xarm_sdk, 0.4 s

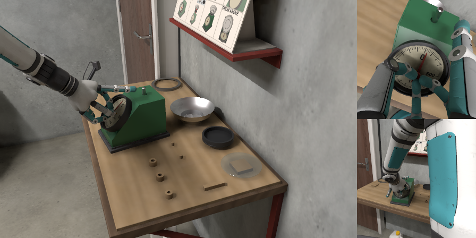R 547 234 119, 71 -6 -70, -46 -80 -40, 8, tips 0 -11 133, 99 -32 140, 8 10 133, -7 9 133, -100 -32 140. Base. Camera 242 -639 604, 47 73 -50, 84 -54 -1
arm.set_servo_cartesian([547.2, 234.2, 118.6, -150.4, -36.2, -48.4])
arm.set_gripper_position(42)
arm.move_thumb(0.0, -11.0, 133.3)
arm.move_index(99.3, -32.4, 140.4)
arm.move_middle(7.9, 10.2, 133.3)
arm.move_ring(-7.2, 9.5, 133.0)
arm.move_little(-99.7, -32.3, 140.2)
base.move(0.0, 0.0, 0.0)

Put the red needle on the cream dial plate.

arm.set_servo_cartesian([553.9, 233.6, 113.1, -151.2, -37.7, -46.4])
arm.set_gripper_position(0)
arm.move_thumb(0.0, -3.0, 126.7)
arm.move_index(100.8, -32.6, 139.8)
arm.move_middle(4.3, 3.6, 128.3)
arm.move_ring(-2.2, 5.5, 129.0)
arm.move_little(-100.1, -32.4, 140.1)
base.move(0.0, 0.2, 0.0)
